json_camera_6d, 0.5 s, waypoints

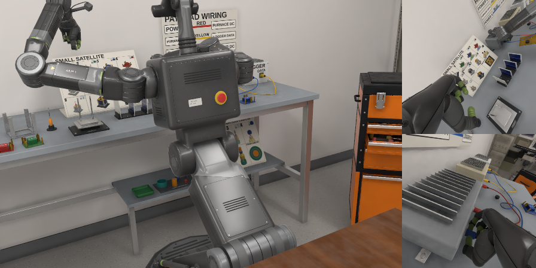R -158 -224 2179, -15 78 60, 88 -16 44, 3, tips 16 34 105, 20 59 108, 7 45 63, -11 43 56, -22 42 51. L -504 -340 1649, 5 94 33, 7 33 -94, 18, tips 17 -24 107, 17 -70 108, 6 -43 74, -10 -40 66, -22 -39 60. Base. Camera 1341, -4 -94 -33
{"right": {"position": [-0.158, -0.224, 2.179], "rotation": [-0.441, -0.601, 0.666, 0.884, -0.163, 0.438], "gripper": 0.003, "thumb": [0.016, 0.034, 0.105], "index": [0.020, 0.059, 0.108], "middle": [0.007, 0.045, 0.063], "ring": [-0.011, 0.043, 0.056], "little": [-0.022, 0.042, 0.051]}, "left": {"position": [-0.504, -0.340, 1.649], "rotation": [0.996, -0.068, 0.052, 0.071, 0.327, -0.942], "gripper": 0.018, "thumb": [0.017, -0.024, 0.107], "index": [0.017, -0.070, 0.108], "middle": [0.006, -0.043, 0.074], "ring": [-0.010, -0.040, 0.066], "little": [-0.022, -0.039, 0.060]}, "base": [0.000, 0.000, 0.000]}

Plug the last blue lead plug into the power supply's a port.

{"right": {"position": [-0.158, -0.224, 2.180], "rotation": [-0.445, -0.598, 0.666, 0.882, -0.164, 0.442], "gripper": 0.006, "thumb": [0.016, 0.031, 0.106], "index": [0.020, 0.061, 0.108], "middle": [0.007, 0.045, 0.063], "ring": [-0.010, 0.043, 0.056], "little": [-0.021, 0.041, 0.052]}, "left": {"position": [-0.504, -0.340, 1.649], "rotation": [0.996, -0.068, 0.052, 0.071, 0.327, -0.942], "gripper": 0.018, "thumb": [0.017, -0.023, 0.106], "index": [0.017, -0.070, 0.108], "middle": [0.007, -0.044, 0.074], "ring": [-0.010, -0.040, 0.066], "little": [-0.022, -0.039, 0.060]}, "base": [0.000, 0.000, 0.000]}
